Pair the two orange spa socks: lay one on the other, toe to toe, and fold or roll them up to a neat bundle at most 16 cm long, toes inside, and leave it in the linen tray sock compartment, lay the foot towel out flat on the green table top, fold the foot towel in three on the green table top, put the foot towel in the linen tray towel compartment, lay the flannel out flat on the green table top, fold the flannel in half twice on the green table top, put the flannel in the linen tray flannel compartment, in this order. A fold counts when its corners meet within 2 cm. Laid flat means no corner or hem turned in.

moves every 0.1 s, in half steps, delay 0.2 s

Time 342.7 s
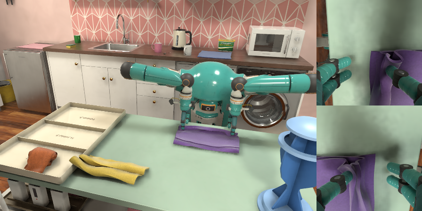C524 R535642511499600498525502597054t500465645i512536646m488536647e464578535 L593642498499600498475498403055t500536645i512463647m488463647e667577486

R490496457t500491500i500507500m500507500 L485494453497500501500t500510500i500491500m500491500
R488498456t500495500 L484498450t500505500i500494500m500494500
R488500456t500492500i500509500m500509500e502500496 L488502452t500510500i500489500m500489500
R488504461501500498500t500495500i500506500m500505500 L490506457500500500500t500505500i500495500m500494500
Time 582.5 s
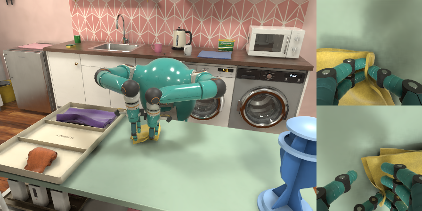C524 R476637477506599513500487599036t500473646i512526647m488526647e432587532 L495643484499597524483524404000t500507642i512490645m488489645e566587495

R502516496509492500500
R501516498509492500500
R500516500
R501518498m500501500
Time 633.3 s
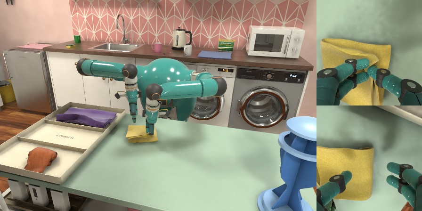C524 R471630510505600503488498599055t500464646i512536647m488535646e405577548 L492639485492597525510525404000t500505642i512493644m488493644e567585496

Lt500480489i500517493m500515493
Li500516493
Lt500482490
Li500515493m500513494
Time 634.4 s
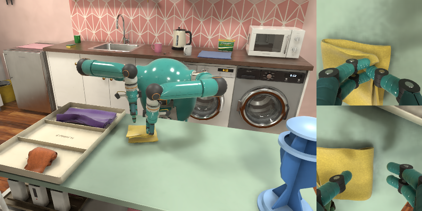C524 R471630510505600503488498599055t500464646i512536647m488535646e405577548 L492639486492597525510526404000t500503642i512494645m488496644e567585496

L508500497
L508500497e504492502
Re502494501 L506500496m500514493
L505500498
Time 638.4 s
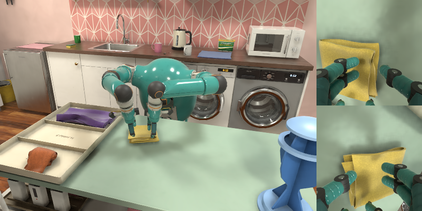C524 R471634483508591540483462591039t500472645i512527646m488527646e441588529 L494635480492597525510526404031t500524645i512476647m488476647e567583496

R501508498 L485500513491498505500t500497500i500504500m500504500
R503510499504500497500 L480500517489498508500t500492500i500509500m500509500
R503510499504500497500 L479500521487498509500t500496500i500505500m500505500
R501510498504500495500 L478502518486498511500t500496500i500506500m500505500
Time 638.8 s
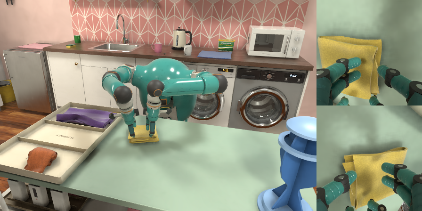C524 R471635483509591541483461591039t500472645i512527646m488527646e441589529 L492635482489597520510521403024t500521645i512480647m488480647e567582496

R499510497504498495500 L479504516486498511500t500496500i500506500m500505500
R499512497504498497500t500501500 L485506513484498510500t500496500m500505500
R501512498504500497500t500501500e520502496 L490508511484498510500t500496500i500506500m500505500
R501512498504500497500t500501500 L494508508487498509500t500496501i500506500m500505500e519496503
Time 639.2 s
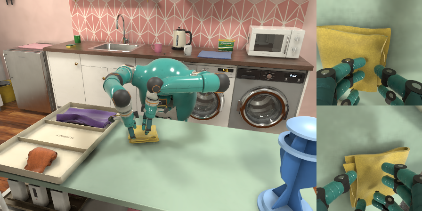C524 R472637482512589544481459589039t500472645i512527646m488527646e444591529 L487636485482598509510511401011t500515645i512487647m488487647e570581497

R501512498504500497500t500499500e516504499 L496512505490498506500t500496501i500506500m500505500
R500516500t500499500 L499520502496500505500t500495500m500505500
R500504500 L500516500t500494500m500504500
R501506503 L502520501t500492496i500507497m500506497
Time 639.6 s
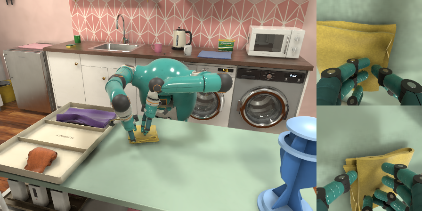C524 R472640482513588546481456588038t500472645i512527646m488527646e448593528 L486639487477597500511503401000t500510646i512494647m488492647e573581497

R500506500 L502520501t500484492i500514494m500512494
R500504500 L502514501t500477486i500520489m500518490
R500504500 L503508499t500478486i500520489m500518490
L504504497m500517491
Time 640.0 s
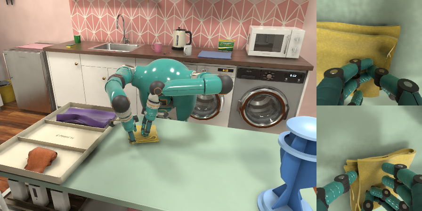C524 R472641482513588546480457588038t500472645i512527646m488527646e448593528 L486642487475597500511503401000t500504644i512498646m488497645e574583497

L506504496i500518490
L509504495
L509502495t500481488
L511502496
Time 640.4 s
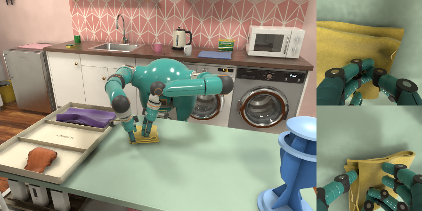C524 R472641482513588546480457588038t500472645i512527646m488527646e447593528 L486642486475597500511503401000t500501643i512499645m488499644e574583497

L511502496
L510504498e510492503
Rt500499501 L510504498
hold
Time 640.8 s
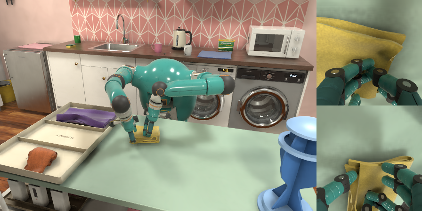C524 R472641482514588546480457588038t500472645i512527646m488527646e447593528 L488642486475597500511503401000t500501643i512500645m488499644e576583497

hold
L503502499
hold
hold
hold
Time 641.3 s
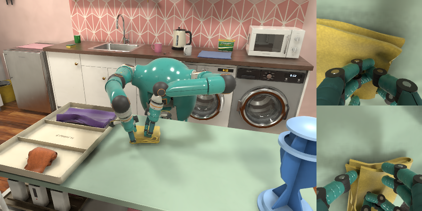C524 R472641482514588546480457588038t500472646i512527646m488527646e448593528 L489642486475597500511502401000t500501643i512500645m488499644e577582497

hold
R498498499 L503500499
R498496499 L503496499
R500492500 L503490499
R503488499t500499500 L500486500
R501484498495502502500 L498482499499502497500
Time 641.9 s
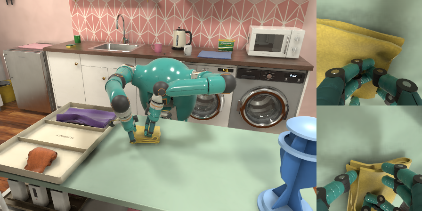C524 R472641482513588546480457588039t500472646i512527646m488527646e448592528 L490642486475597500511503401000t500501643i512500645m488499644e578582497

R499484502489506504500t500500499 L497482501499506493500i500517491m500515492
R497482505485512504500 L497482501500510491500t500488492i500510494m500509495
R497484505482514505500 L501482498500512491500t500499499i500500499m500500499
R497484505479516506500 L504482497501512489500t500516502i500486501m500484502
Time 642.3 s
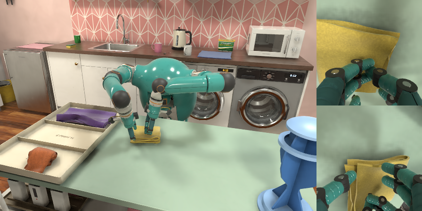C524 R472637482513590541484461591039t500471646i512527646m488527646e444589529 L490638486479598500508502400000t500501643i512500645m488499645e576580498

R496486507479516507500 L503484499501512489500t500508502i500492501m500492502
R495488506481514506500 L505486498501510489500t500514502i500486501m500486502
R496488505484512506500 L506486496500510491500t500505501i500493501m500495501
R496492505488510503500 L506488496499508493500t500512500i500487500m500488500
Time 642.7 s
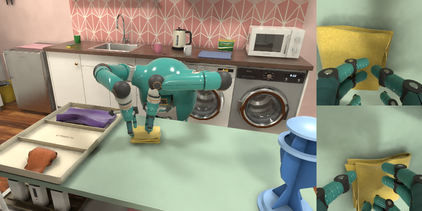C524 R471634483512596525496475597039t500471645i512527646m488527646e430581534 L490635485486599502499502400005t500512645i512491646m488489646e572579498

R497494505490508502500 L505492498500506496500t500510500i500489500m500490500
Li500492500
hold
hold
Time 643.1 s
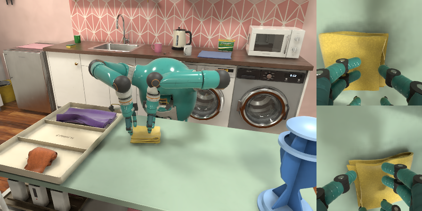C524 R470633484511598516504484599039t500471645i512527646m488527646e423577537 L492632485491600503494502400029t500524645i512477646m488478647e570577498

R500500500
Lm500501500
R501502498503500499500 L498502499t500496499i500503499m500504499
R504504495505498498500 L495504496499500502500t500497500i500503500m500504500
R505508494509498495500 L493506492500500504500t500496500i500504500m500505500
R507508495512498495500 L492508489501500507500t500493500i500508500m500508500
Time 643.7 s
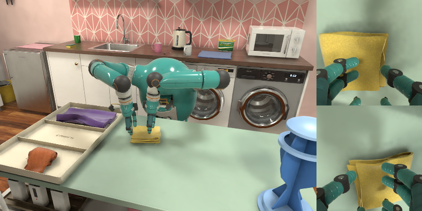C524 R470633484512598517504483598039t500471645i512527646m488527646e423577537 L492632485491600503494502400032t500525645i512476646m488476647e570577498

R509510495514498494500 L490510488500500509500t500490500i500510500m500505500
R507510495517498493500 L490512488500500509500t500496500i500504500m500505500
R505512494517498493500 L492512489500500509500t500496500i500504500m500505500
R505514494517496493500 L495514493502500510500t500496500i500504500m500505500
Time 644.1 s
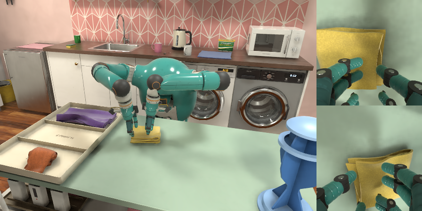C524 R472634483515596525501475597039t500471645i512527646m488527646e428580534 L490634483486599503494502400017t500517645i512484646m488484647e570579497

R506514496517496493500 L499514497502500510500m500505500
R506514496516498494500 L503516499500500509500t500496500i500505500m500505500
R502514496511498496500 L503516499499500506500t500496500i500505500m500505500
R500514500506498496500 L500518500500500504500t500496500i500505500m500505500
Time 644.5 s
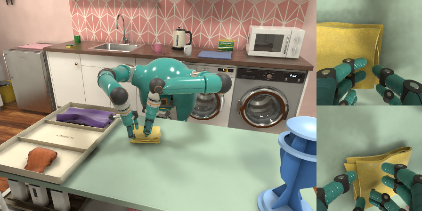C524 R473637482520590538497462592039t500471645i512527646m488527646e437587530 L488637481479598504494503400007t500512645i512488646m488489647e573582497

R500512500503500499500 L500518500t500496500i500505500m500504500
R500510500 L500516500t500496500i500505500m500506500
R500508500 L500510500t500496501i500505500m500506500
R498508499 L500508500t500496501i500505500
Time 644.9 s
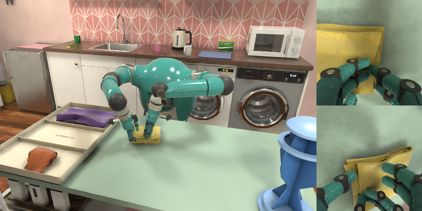C524 R474640482522588543496457590039t500471645i512527646m488527646e442591529 L488641481476597504494502400000t500508645i512494647m488494647e575584496

L501506498t500496499i500502499m500502499
R501502498 L504504497t500488494i500510496m500510495
Rt500500501 L505504498t500479487i500517491m500517490
L507506499t500474483i500522488m500522487
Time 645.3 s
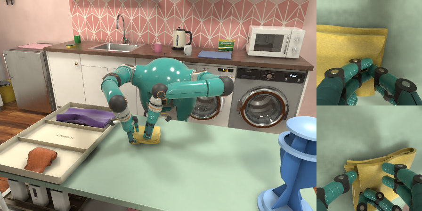C524 R474641482521588543496457590038t500472645i512527646m488527646e442592529 L488642481476597504494502400000t500505647i512496647m488498648e575585496

L509504500
L509504500t500479486m500519489
L507504499
L507502499i500516491
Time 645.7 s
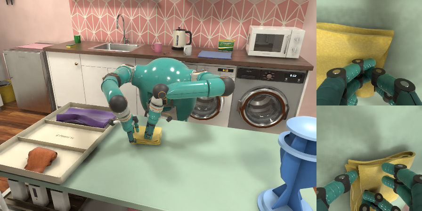C524 R474641482521588543496457590038t500472646i512527646m488527646e442592529 L490642481476597504494502400000t500499643i512502645m488502645e576585497

Rt500499500
L503502499
L501500498
L500496500
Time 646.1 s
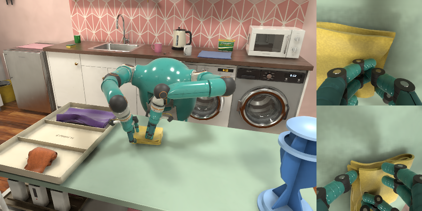C524 R474641482521588543496457590038t500472646i512527646m488527646e442592529 L491642481476597504494502400000t500499643i512502645m488502645e577585497

L500492500
L500490500
R500498500t500499500 L500486500
R500494500 L500484500499500497500t500480487
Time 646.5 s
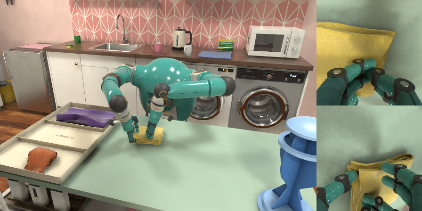C524 R474641482521588543496457590038t500472646i512527646m488527646e442592529 L491641481476597504494502400000t500499643i512502645m488502645e577585497

R499488502 L500482500500500496500t500487491i500509494m500511493
R499484502 L500484500499500493500t500498498i500500499m500501498
R499482502491500505500t500501500 L503484499500500491500t500515502i500485501m500486501
R501482503483502507500 L504486497501500489500t500508502i500492501m500493501
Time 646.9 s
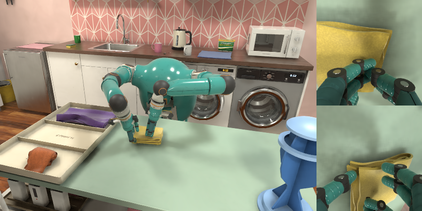C524 R474640482521588543496457590039t500471646i512527646m488527646e442591529 L491638481478597504494502400000t500500643i512502645m488502645e576583497

R498482504478504509500 L505484498498500490500t500515503i500486502m500486502
R497482505478504509500 L505486498498500490500t500507502i500494502m500493501
R496482507478504509500 L508486497500500491500t500512501i500488501m500488501
R494486508480504508500 L507488499499500493500t500503500i500496500m500496500
